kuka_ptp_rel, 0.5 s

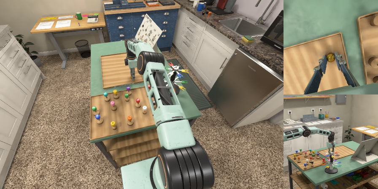R joints 6 76 16 35 -17 67 95, 743 -11 31, 6 0 -100, -100 1 -6, 30. Torso joints 431. Base. Head -15 50. Camera -5 115 703, 62 -17 -77, -26 -97 0

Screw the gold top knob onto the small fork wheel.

PTP_REL {A1 2.57, A2 -10.22, A3 3.18, A4 9.98, A5 -2.07, A6 1.14, A7 0.97}
GRIP(19.8)
SET_torso({t1 0.9})
